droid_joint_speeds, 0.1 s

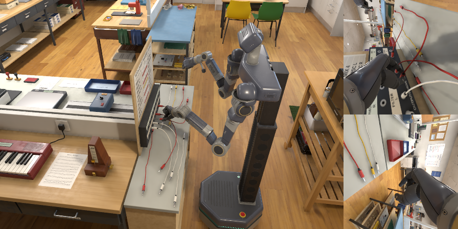R joints 74 30 -25 106 30 -78 -72, 426 -567 191, 23 -67 -71, 95 32 0, 12, tips 15 28 125, 15 66 125, 6 43 74, -10 40 66, -21 39 60. L joints 10 20 -34 99 30 -62 -78, 533 -6 102, 70 0 -71, -1 100 0, 1, tips 12 -36 124, 16 -60 125, 7 -45 63, -10 -42 56, -22 -42 51. Torso joints 663. Base. Camera 316 1390 1222, 9 -79 -61, -99 -11 -1

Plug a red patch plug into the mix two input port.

[0.00, 0.00, 0.00, 0.00, 0.00, 0.00, 0.00, 0.87, 0.000, 0.000, 0.000, 0.000, 0.000, 0.000, 0.000, 0.000, 0.000, 0.000, 0.000, 0.000, 0.000, 0.000, 0.000, -0.08, 0.07, 0.00, -0.04, -0.14, -0.01, 0.22, 1.00, 0.000, 0.000, 0.000, 0.000, 0.000, 0.000, 0.000, 0.000, 0.000, 0.000, 0.000, 0.000, 0.000, 0.000, 0.000, 0.000, 0.000, 0.000, 0.00]
